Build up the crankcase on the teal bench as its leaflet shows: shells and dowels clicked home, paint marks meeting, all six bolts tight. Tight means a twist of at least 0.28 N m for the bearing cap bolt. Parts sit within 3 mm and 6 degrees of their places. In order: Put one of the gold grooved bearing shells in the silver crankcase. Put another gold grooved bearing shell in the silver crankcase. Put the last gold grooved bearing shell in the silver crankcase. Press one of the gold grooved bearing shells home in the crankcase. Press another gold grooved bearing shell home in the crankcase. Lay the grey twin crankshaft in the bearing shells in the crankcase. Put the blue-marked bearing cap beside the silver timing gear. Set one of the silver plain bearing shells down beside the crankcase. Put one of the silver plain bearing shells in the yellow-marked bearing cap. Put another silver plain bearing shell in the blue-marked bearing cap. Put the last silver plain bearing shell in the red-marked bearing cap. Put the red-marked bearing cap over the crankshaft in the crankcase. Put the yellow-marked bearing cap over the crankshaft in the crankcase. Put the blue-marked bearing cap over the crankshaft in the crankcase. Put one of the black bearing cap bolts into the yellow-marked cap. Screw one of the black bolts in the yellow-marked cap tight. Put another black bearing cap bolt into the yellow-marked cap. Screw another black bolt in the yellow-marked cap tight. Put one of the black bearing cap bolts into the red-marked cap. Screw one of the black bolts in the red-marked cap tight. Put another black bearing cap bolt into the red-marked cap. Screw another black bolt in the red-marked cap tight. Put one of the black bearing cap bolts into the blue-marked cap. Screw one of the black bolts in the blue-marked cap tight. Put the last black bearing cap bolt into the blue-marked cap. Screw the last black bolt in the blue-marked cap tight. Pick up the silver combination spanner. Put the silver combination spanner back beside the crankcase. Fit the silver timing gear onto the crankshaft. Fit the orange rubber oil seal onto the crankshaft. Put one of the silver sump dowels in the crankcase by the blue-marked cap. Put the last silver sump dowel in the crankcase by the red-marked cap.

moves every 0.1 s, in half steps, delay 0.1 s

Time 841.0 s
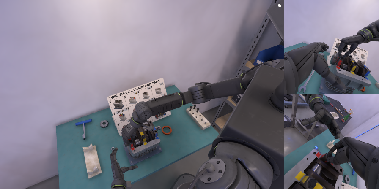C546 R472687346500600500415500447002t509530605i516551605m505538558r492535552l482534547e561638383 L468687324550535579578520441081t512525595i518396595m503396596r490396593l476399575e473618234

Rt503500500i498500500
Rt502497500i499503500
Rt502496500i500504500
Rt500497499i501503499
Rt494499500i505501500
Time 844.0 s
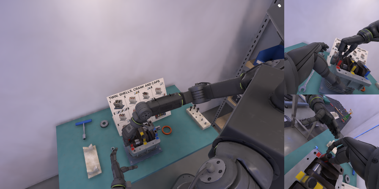C546 R472688346500600500415500447000t503532604i523549604m505538558r492535552l482534547e561639383 L468687324550535579578520441081t512525595i518396595m503396596r490396593l476399575e473618234

R502498500t509507499i496493498
hold
Ri497494497
Rt508507498i496493497
Rt509508497i496493497
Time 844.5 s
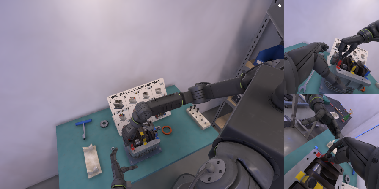C546 R472688346500600500415500447000t506532605i520548605m505538558r492535552l482534547e561639383 L468687324550535579578520441081t512525595i518396595m503396596r490396593l476399575e473618234

Ri496492497
Rt509510496i497492497
hold
Ri499491497
Rt502500500i498501500
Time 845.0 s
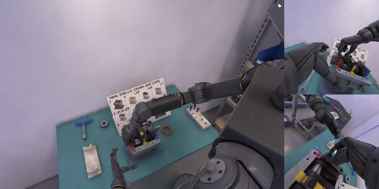C546 R472688346500600500415500447002t512529605i515551605m505538558r492535552l482534547e561639383 L468687324550535579578520441081t512525595i518396595m503396596r490396593l476399575e473618234

Rt502497500i498504500
Rt502496499i499504499
Rt498497499i501503499
Rt493499500i506501500
Rt489503500i509498500
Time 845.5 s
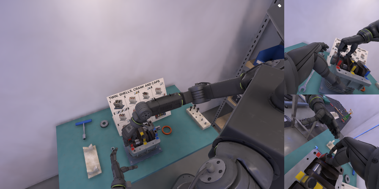C546 R472688346500600500415500447008t513526604i514555604m505538558r492535552l482534547e561639383 L468687324550535579578520441081t512525595i518396595m503396596r490396593l476399575e472618234

Rt490505500i510495500
Rt495506500i505494500
Rt502508499i499492499
Rt507510499i495490498
Rt508510498i495490497
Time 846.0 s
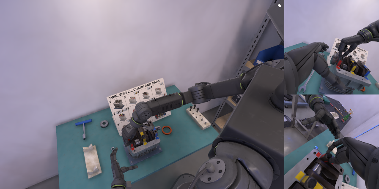C546 R472688346500600500415500447000t503533604i523548604m505538558r492535552l482534547e561639383 L468687324550535579578520441081t512525595i518396595m503396596r490396593l476399575e473618234

Rt509506499i497493498
Ri497494497
Rt509506498i496493497
Rt509507498
Rt509508497i496492497
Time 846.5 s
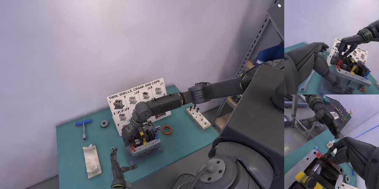C546 R472688346500600500415500447000t506531604i519549605m505538558r492535552l482534547e561638383 L468687324550535579578520441081t512525595i518396595m503396596r490396593l476399575e473618234

hold
Rt508510496i497491496
Rt507511496
hold
Rt503498500i500502500
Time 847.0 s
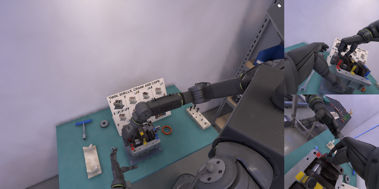C546 R472688346500600500415500447002t512529604i513551605m505538558r492535552l482534547e561639383 L468687324550535579578520441081t512525595i518396595m503396596r490396593l476399575e473618234

Rt502495500i500505500
Rt500496500
Rt495498500i504502500
Rt490502500i508499500
Rt489505500i510496500
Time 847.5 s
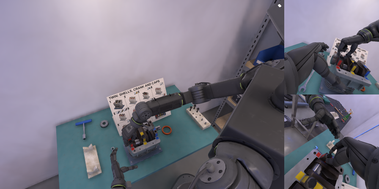C546 R472688346500600500415500447009t511525604i515555605m505538558r492535552l482534547e561639383 L468687324550535579578520441081t512525595i518396595m503396596r490396593l476399575e473618234

Rt493506499i507494499
Rt499507499i501493499
Rt506509499i497491498
Rt508510498i495490497
Rt509506499i496493498
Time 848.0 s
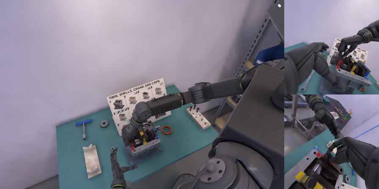C546 R472688346500600500415500447000t504533604i522547604m505538558r492535552l482534547e561639383 L468687324550535579578520441081t512525595i518396595m503396596r490396593l476399575e473618234

hold
Rt509506499i497493498
Rt509507498i497493497
Rt509508497i496493496
hold
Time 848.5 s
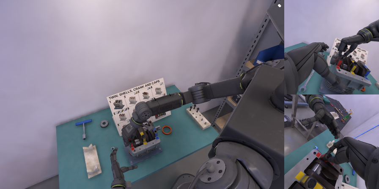C546 R472688346500600500415500447000t507531604i519549605m505538558r492535552l482534547e561638383 L468687324550535579578520441081t512525595i518396595m503396596r490396593l476399575e473618234

Rt509509497i497491497
Rt508510496i498491497
hold
Rt503499500i498501500
Rt503496500i499504500
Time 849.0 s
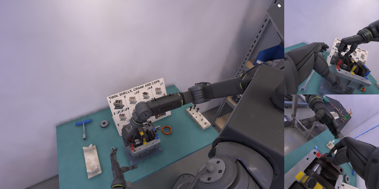C546 R472688346500600500415500447002t512529604i514551605m505538558r492535552l482534547e561639383 L468687324550535579578520441081t512525595i518396595m503396596r490396593l476399575e472618234

Rt502496500i499504500
Rt498497500i502503500
Rt492500500i506500500
Rt489503500i510497500
Rt490505500i509495500
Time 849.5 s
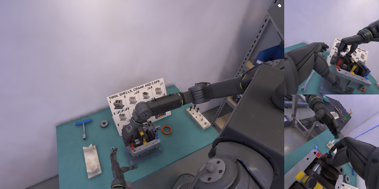C546 R472688346500600500415500447008t509526604i517555605m505538558r492535552l482534547e561639383 L468687324550535579578520441081t512525595i518396595m503396596r490396593l476399575e473618234

Rt497507499i504494499
Rt504509499i498492498
Rt508511498i495490497
Rt509507499i495492498
Ri496493498
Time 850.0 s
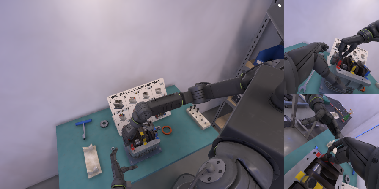C546 R472688346500600500415500447000t504533604i522548604m505538558r492535552l482534547e561639383 L468687324550535579578520441081t512525595i518396595m503396596r490396593l476399575e473618234

Ri497493498
Rt508507498i497493497
Rt509508497i497493497
Ri496492496
Rt508509496
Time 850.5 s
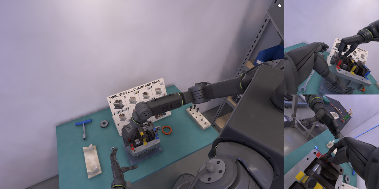C546 R472688346500600500415500447001t508530604i518550605m505538558r492535552l482534547e561638383 L468687324550535579578520441081t512525595i518396595m503396596r490396593l476399575e473618234

Rt507510496i497491496
Rt507511496i499490497
Rt503500500i498500500
Rt502498500i499503500
Rt501496500i499504500
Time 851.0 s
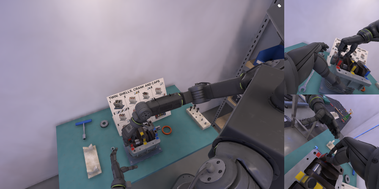C546 R472688346500600500415500447004t513528604i513552605m505538558r492535552l482534547e561639383 L468687324550535579578520441081t512525595i518396595m503396596r490396593l476399575e473618234

R504500500t499497500i501503500
Rt494498500i505501500
Rt490502500i509498500
Rt490505500i510496500
Rt494506499i506495499
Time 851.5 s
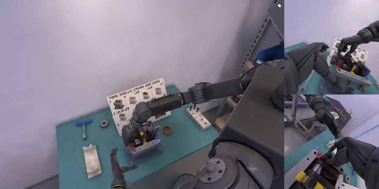C546 R472688346500600500415500447007t506526604i520554605m505538558r492535552l482534547e561639383 L468687324550535579578520441081t512525595i518396595m503396596r490396593l476399575e473618234

Rt501508499i500493499
Rt507510499i496490498
Rt508510498i495490497
Rt508506499i496493498
Rt509506499
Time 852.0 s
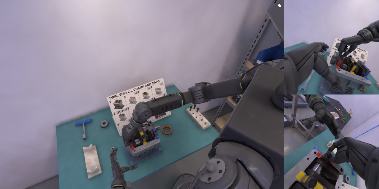C546 R472688346500600500415500447000t504533604i521548605m505538558r492535552l482534547e561639383 L468687324550535579578520441081t512525595i518396595m503396596r490396593l476399575e473618234

Rt509506498i497493497
Ri497493497
Rt509508497i497492496
Ri496492497
Rt508510496
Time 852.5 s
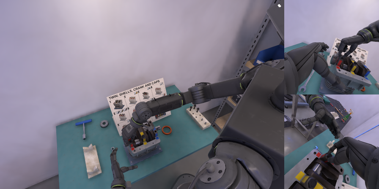C546 R472688346500600500415500447001t508530604i518550605m505538558r492535552l482534547e561639383 L468687324550535579578520441081t512525595i518396595m503396596r490396593l476399575e473618234

hold
Rt506511496
Rt503499500i499501500
Rt502495500i498504500
hold
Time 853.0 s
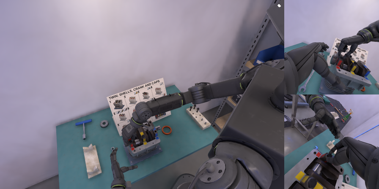C546 R472688346500600500415500447003t512529604i514552605m505538558r492535552l482534547e561639383 L468687324550535579578520441081t512525595i518396595m503396596r490396593l476399575e472618234

Rt497497500i503502499
Rt492501500i508500499
Rt489504500i510497500
Rt492506500i508495500
Rt497507499i502493499
